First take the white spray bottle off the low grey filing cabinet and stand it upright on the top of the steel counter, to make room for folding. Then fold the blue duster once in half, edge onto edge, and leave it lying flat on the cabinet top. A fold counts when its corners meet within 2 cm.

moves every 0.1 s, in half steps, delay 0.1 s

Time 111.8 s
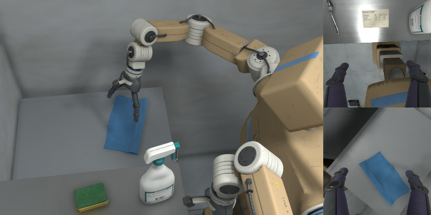C552 R469792476473593474431500572126t500425646i500574646e535733515 L536743346500600500486500599126t500575646i500426647e554672295

hold
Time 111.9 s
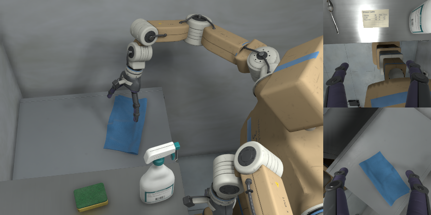C552 R469792476473593474431500572126t500425646i500574646e535733515 L536743346500600500486500599126t500575646i500426647e554672295

done
